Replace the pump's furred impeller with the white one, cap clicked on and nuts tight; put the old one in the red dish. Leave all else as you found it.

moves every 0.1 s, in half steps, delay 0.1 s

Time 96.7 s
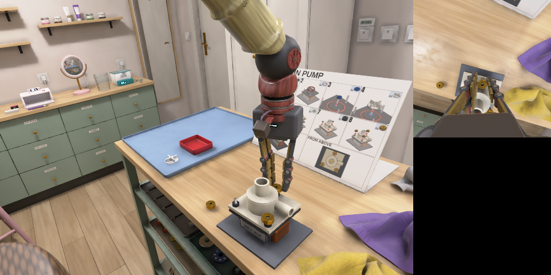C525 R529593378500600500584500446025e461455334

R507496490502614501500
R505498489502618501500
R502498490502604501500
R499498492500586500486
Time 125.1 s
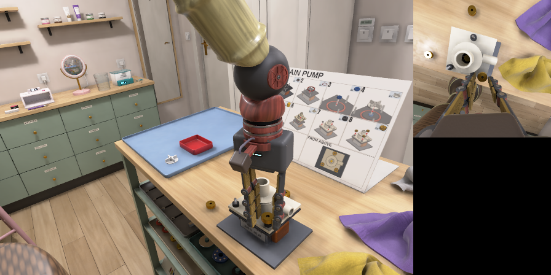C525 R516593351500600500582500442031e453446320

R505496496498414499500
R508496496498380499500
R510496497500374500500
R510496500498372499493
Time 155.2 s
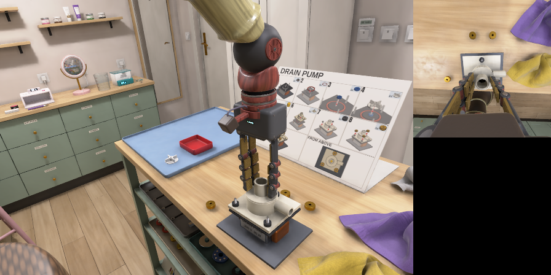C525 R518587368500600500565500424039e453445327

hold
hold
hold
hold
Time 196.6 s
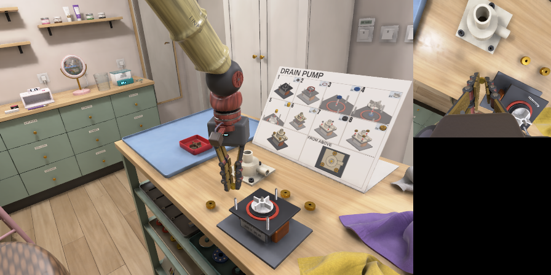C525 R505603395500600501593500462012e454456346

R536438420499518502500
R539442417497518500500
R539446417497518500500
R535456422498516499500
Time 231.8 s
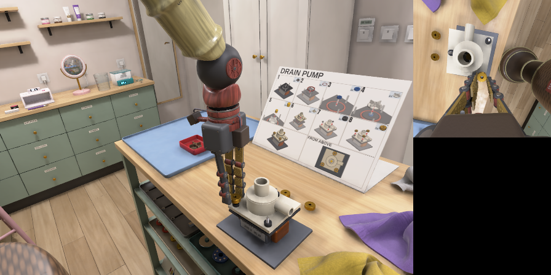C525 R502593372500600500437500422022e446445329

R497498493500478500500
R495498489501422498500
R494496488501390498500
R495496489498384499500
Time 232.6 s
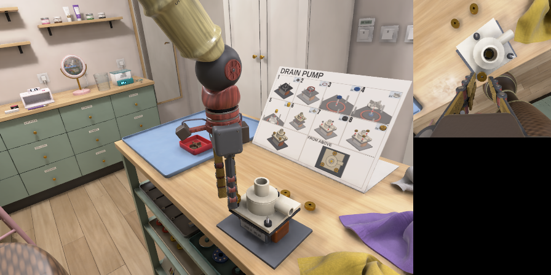C525 R501593369500600500524500403032e445445328

R504496491500412497500
R503496492500440500486
R503498495500456500500
R504498498500470500500
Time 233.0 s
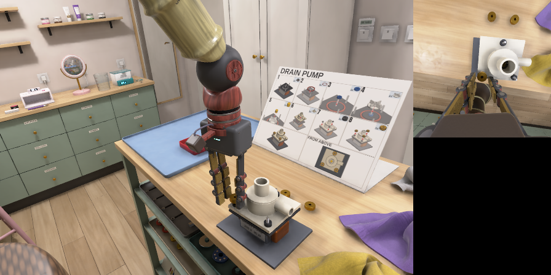C525 R502593368500600500577500436032e446444327

R497496500500522500500
R493496503500578500500
R492496504500610500500
R494498505502616501500
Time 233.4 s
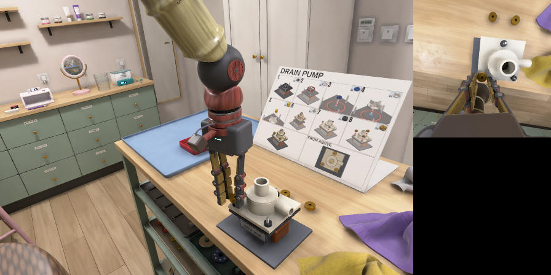C525 R502593368500600500575500434026e446445327

R497498508502616501493
R498496506502616501500
R500496507502618501500
R503496507502612501500
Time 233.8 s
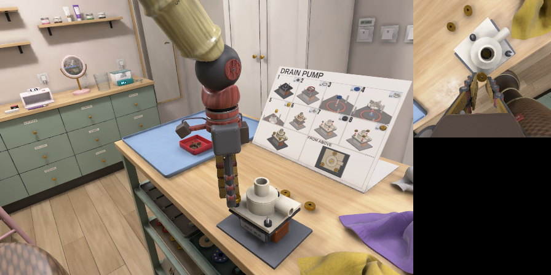C525 R501593370500600500495500400022e445445328

R502496504502588501500
R502496501503560500514
R501496498503544500510
R501496498500530500500
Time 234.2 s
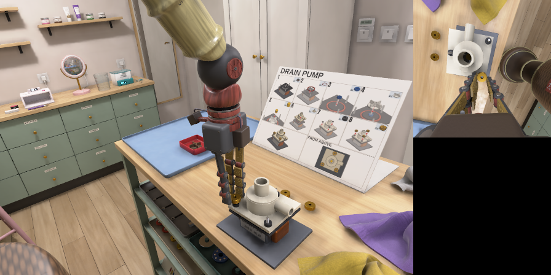C525 R502593372500600500437500423022e446445329

R497496493500480500500
R495496489501422498500
R495496487501390498500
R495496487498382499500
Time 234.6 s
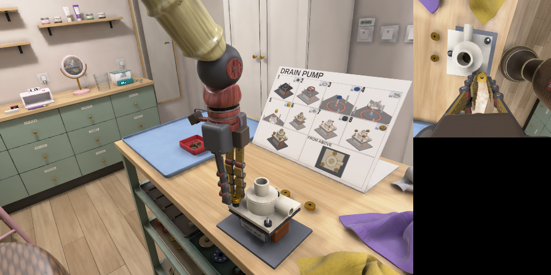C525 R501593371500600500446500416022e446445328

R498498486498382499500
R502498490498382499500
R504498491500384500500
R504496491500388500500
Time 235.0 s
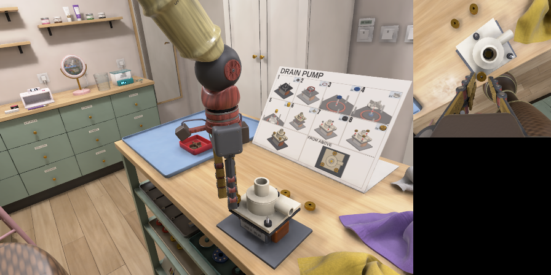C525 R501593369500600500515500401032e445445328

R504498491500414500500
R503496492498440499486
R502498494498456499500
R502496497501470498500
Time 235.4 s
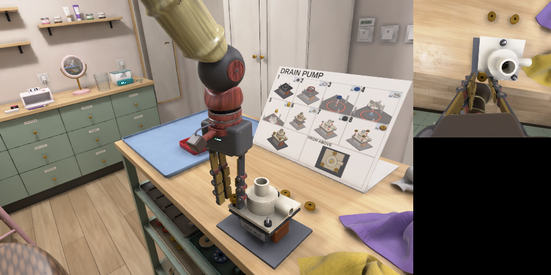C525 R502593368499600500577500436032e446445327

R497498500500522500500
R495496504502578501500
R494498505502610501500
R495496507502616501492
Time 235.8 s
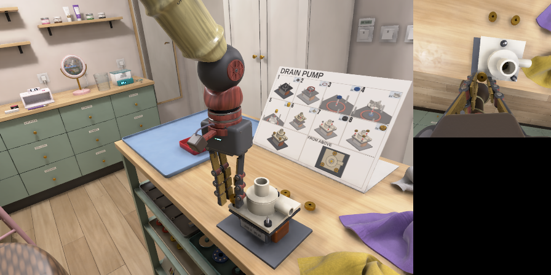C525 R502593368500600500576500435024e446445327

R495496507502616501500
R497496508502616501500
R500496507502618501504
R501496506502612501500
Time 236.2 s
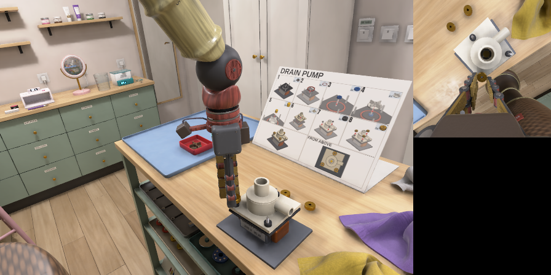C525 R501593370500600500495500400023e445445328

R502496504502588501500
R502496501501560498514
R500496500501544498509
R500498500500538500500
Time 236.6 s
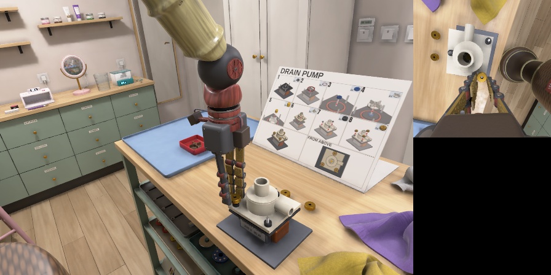C525 R502593372500600500437500423026e446445329

R501498498502524501500
R501498498
hold
hold
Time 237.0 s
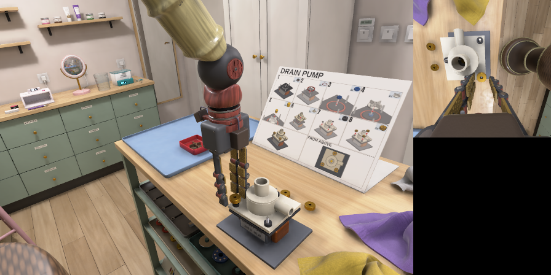C525 R502593372500600500424500435035e446445329

hold
hold
hold
R498498496500456500500
R496498492498410499500
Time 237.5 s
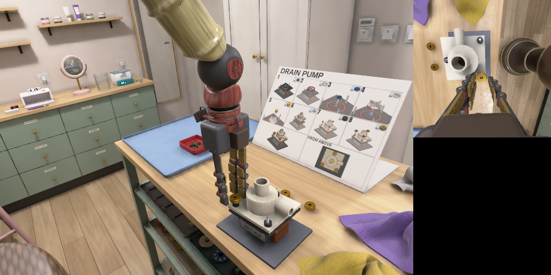C525 R502593372500600500424500435032e446445329

R495496489498384499500
R496496488500384500500
R499496487500384500500
R500498486500384500500
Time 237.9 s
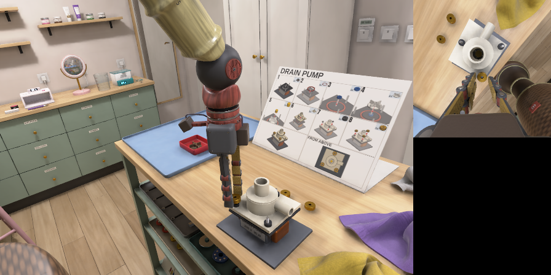C525 R501593370500600500484500401032e446445328

R504498488500384497500
R502498490500388497500
R503496492500412500500
R502496494500440500486
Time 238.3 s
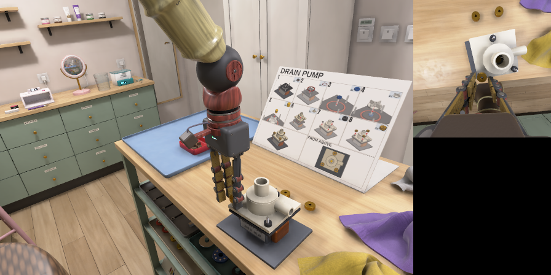C525 R502593368500600500560500420032e445445327

R503496495500456500500
R502498497500470500500
R498496499500526500500
R493498503500586500500
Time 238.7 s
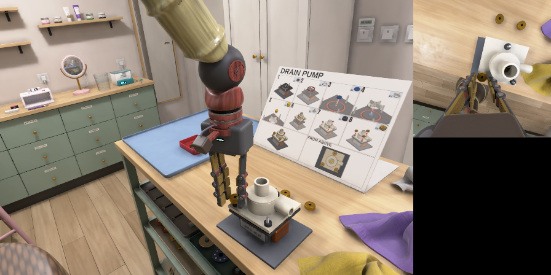C525 R502593368499600500584501446026e446445327

R493496507500620500500
R494496508502626501500
R497496508502628501493
R499496509502628501504
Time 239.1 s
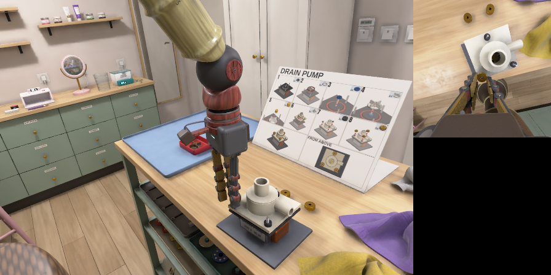C525 R501593369500600500539500408023e445445328

R501496508502628501500
R503496507502622501514
R502496504503594500509
R502496501503550500500
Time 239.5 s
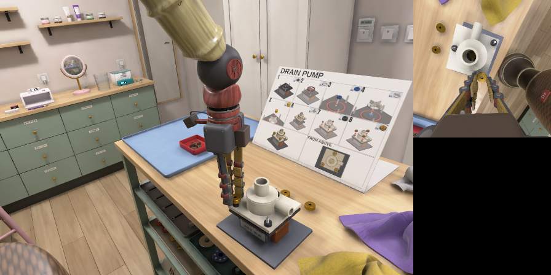C525 R502593371500600499444499417022e446445329

R498496496503478500500
R496498492500414500500
R495498487500380500500
R496498488500374500500
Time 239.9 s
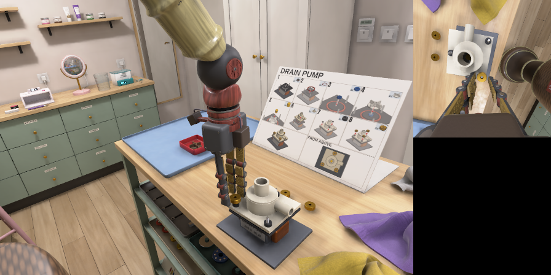C525 R501593371500600500448500414032e446445329

R499498487501374498500
R502498487500372497500
R505496486498372499500
R505496489498378499486
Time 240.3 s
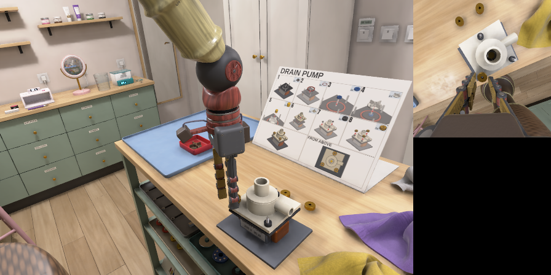C525 R501593370500600501523501403032e445445327

R506496492500406500500
R502498494500448500500
R498498499500522500500
R493498503500586500500
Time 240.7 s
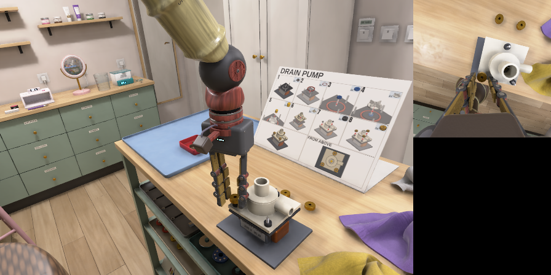C525 R502593368499600500584501446032e446445327

R493496507500620500500
R494496508500626500500
R497496508502628501500
R499496509502628501493
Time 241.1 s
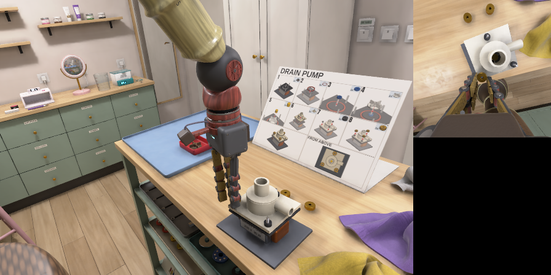C525 R501594369500600500539500408023e446445328

R501496508503628500504
R503496507503622500514
R502496504503592500509
R502496501503550500500
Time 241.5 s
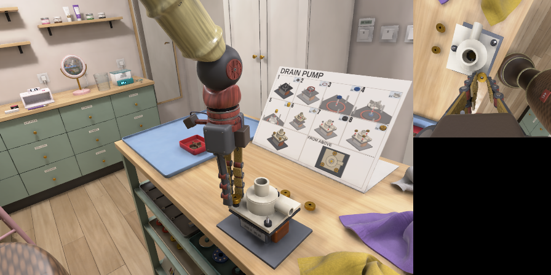C525 R501594371500600499453499412022e446445329

R498496496500478500500
R496496492500416500500
R495498489500380500500
R498498486501374498500
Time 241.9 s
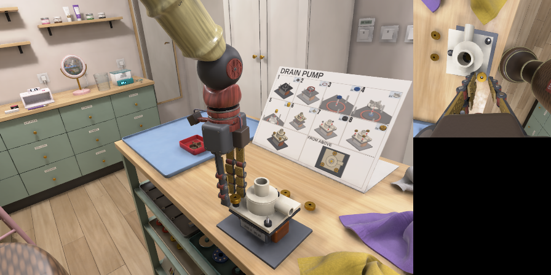C525 R501593371500600500448500414032e446445329

R500498486501372498500
R502496487498372499500
R504498488498372499500
R505498489498378499486
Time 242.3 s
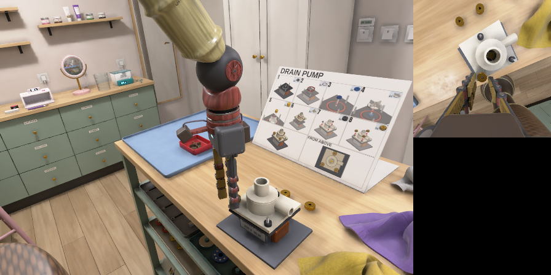C525 R501593369500600500534500406032e445445327

R504498491500408500500
R502496494500450500500
R498496499500522500500
R493496503500584500500
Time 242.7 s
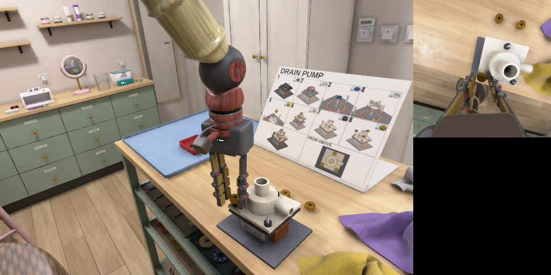C525 R502593368499600500584501445031e446445327

R493496507500618500500
R494496508502626501500
R497496508502628501500
R499496509502628501491
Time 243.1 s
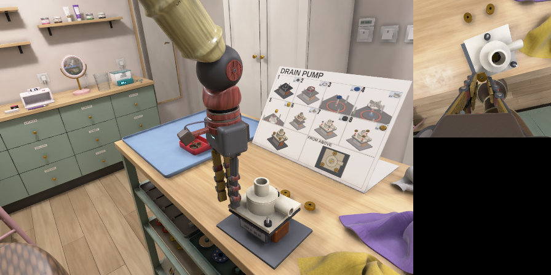C525 R501593369500600500529500404024e445445328

R501496508502628501500
R503496507503622500515
R504496505503594500509
R502496501502560501500
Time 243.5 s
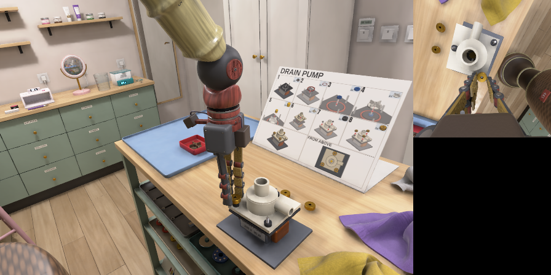C525 R501593371499600500453499412023e446445329

R501496498502528501500
hold
R500498497501500498500
hold
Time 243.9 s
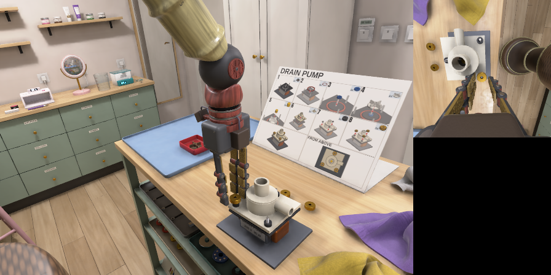C525 R502593372499600500424500435032e446446329

hold
hold
hold
R496498495500450500500
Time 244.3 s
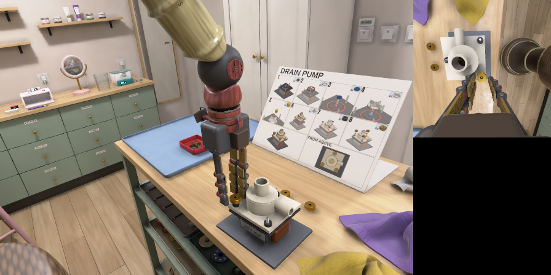C525 R502593372500600500424500435033e446445329

R494498491498402499500
R495496487498376499500
R496496488500374500500
R499496487500372500500
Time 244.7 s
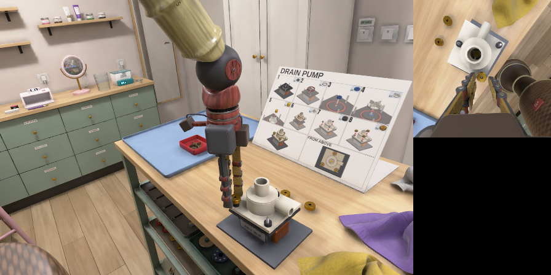C525 R501593370500600500479500402032e445445328

R502498487500372500500
R505498486500372497500
R505498489500380497486
R506496492498408499500
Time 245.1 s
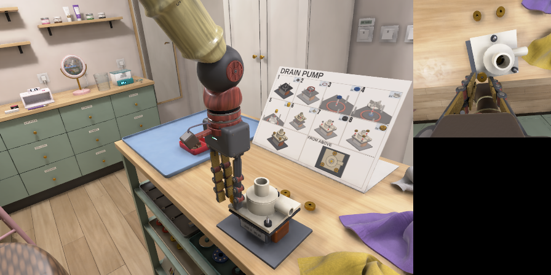C525 R502594368500600500563500422032e446445327

R503496495500448500500
R498498499500520500500
R493498503500586500500
R491496506502620501500
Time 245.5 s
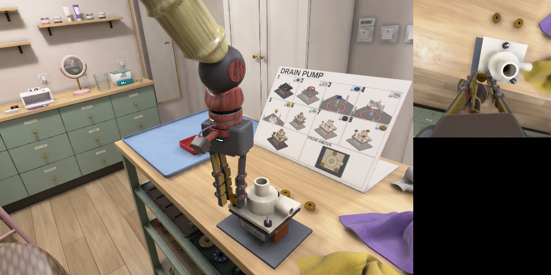C525 R502594368500600500580500440025e446445327

R494496508502628501492
R497496508502628501500
R499496509502628501500
R501496508502626501504
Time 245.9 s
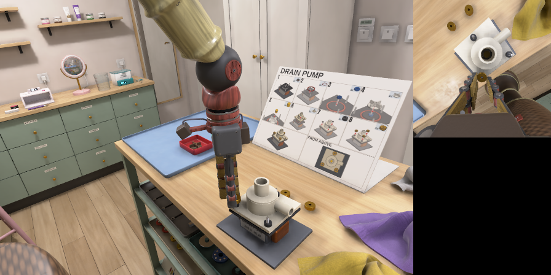C525 R501594370500600499495499400022e445445328

R503496507502622501515
R502496504503594500510
R502496501503552500500
R498496496503478500500
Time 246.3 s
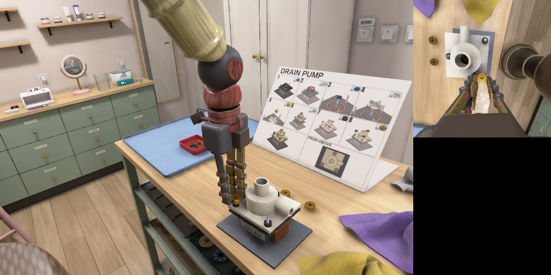C525 R502594372500600499432499426022e446446329

R496496492500414500500
R495498487500380500500
R496498488500372500500
R499498487501372498500
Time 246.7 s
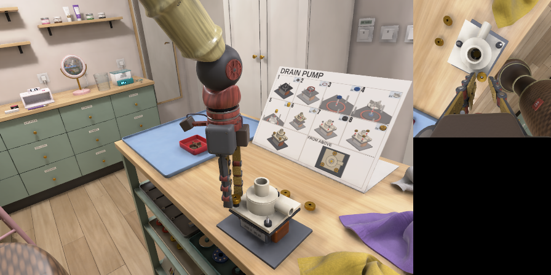C525 R501594370499600500479500402032e446445328

R502496487500372497500
R505496486498374499500
R505498489498380499486
R506498492500408500500
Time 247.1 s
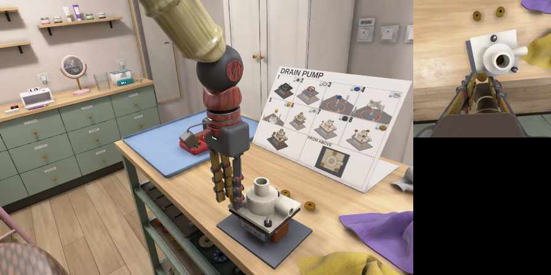C525 R501593369500600500554500416032e445445327

R502498494500448500500
R498496499500520500500
R493496503500584500500
R493496507500620500492
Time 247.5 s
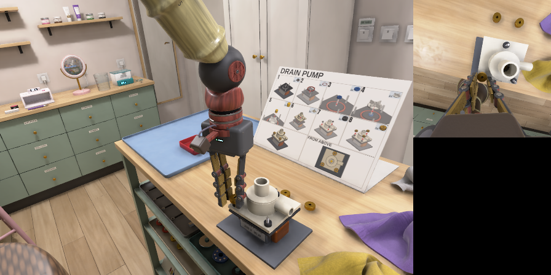C525 R502594368499600500580501440023e446445327

R494496508500628500500
R499496509502628501500
R501496508502628501504
R503496507503628500500
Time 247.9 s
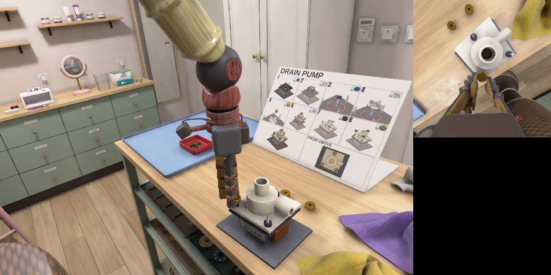C525 R501594370500600499496499400022e446445328

R504496505503622500514
R503496502503594500510
R503496500503552500500
R498496496501478498500
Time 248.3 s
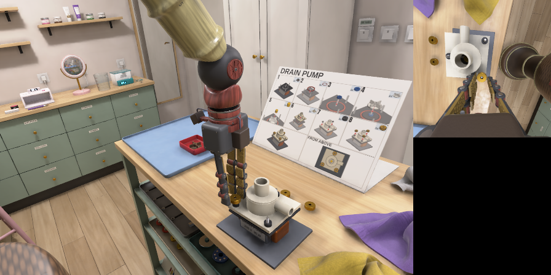C525 R502593372500600500429500429031e446446329

R496498492500414500500
R495498489500380500500
R496498488500374500500
R499498487500372497500
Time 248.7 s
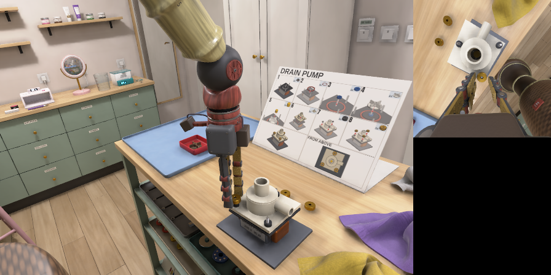C525 R501594371499600500479500402032e446445328

R502498487500372497500
R504496488498372499500
R505496489498378499486
R504496491500408500500
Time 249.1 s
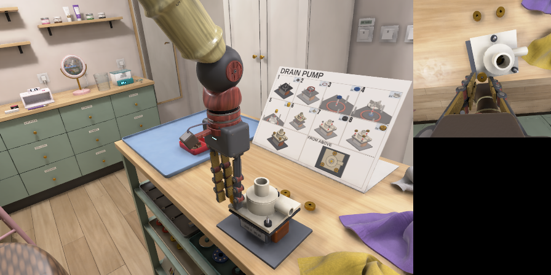C525 R501594369500600500554500416032e446445327

R502498494500450500500
R498498499500522500500
R495498504500584500500
R493496507502620501500
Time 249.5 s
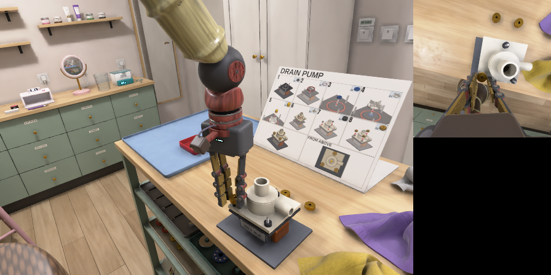C525 R502594368500600500574500433023e446445327

R494496508502626501492
R497496508502628501500
R499496509502628501500
R501496508502628501504
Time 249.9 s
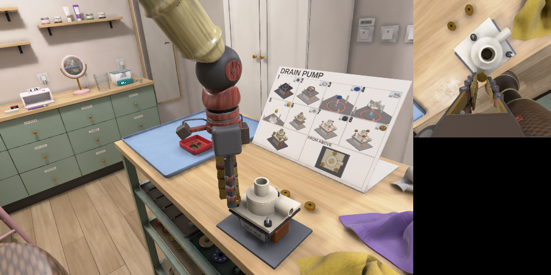C525 R501594370500600500496500400022e445445328

R503496507502622501515
R504496505502592501510
R502496501503550500500
R498496496503480500500
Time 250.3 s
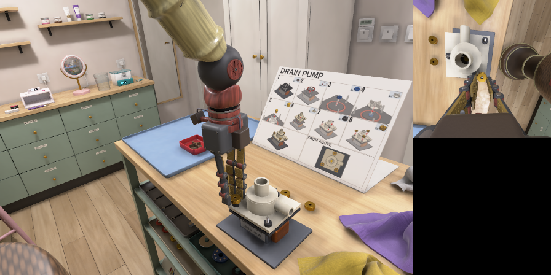C525 R502594372500600499430499429025e446446329

R495498489500416500500
R495498487500380500500
R496498488500372500500
R499496487501372498500
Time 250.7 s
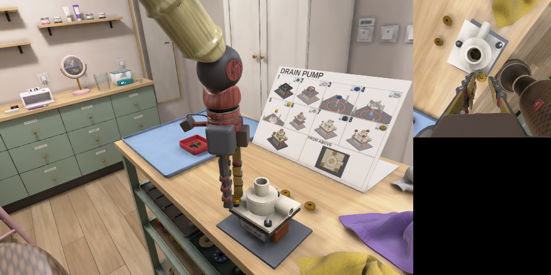C525 R501594370499600500479500402032e446445328

R502496487500372497500
R505496486498374499500
R505498489498378499486
R506498492500406500500
